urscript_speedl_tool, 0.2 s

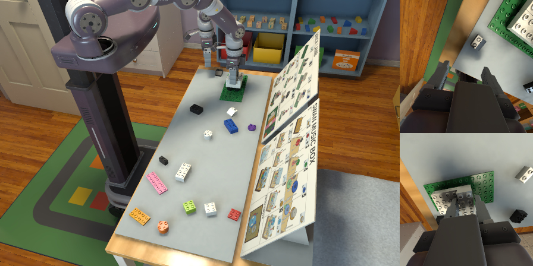R 98 798 1137, 0 100 -1, -25 -1 -97, 40. L -15 788 1286, -1 100 0, 7 0 -100, 78. Base. Camera 873, -4 70 71, 100 6 0

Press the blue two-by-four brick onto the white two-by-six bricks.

speedl(in_tool([0.003, 0.001, -0.045, 0.00, 0.00, 0.00]), a=5) # right
rq_move(131) # right
speedl(in_tool([0.001, 0.001, 0.001, 0.00, 0.00, 0.00]), a=5) # left
rq_move(43) # left
set_base([0.000, 0.000, 0.00])
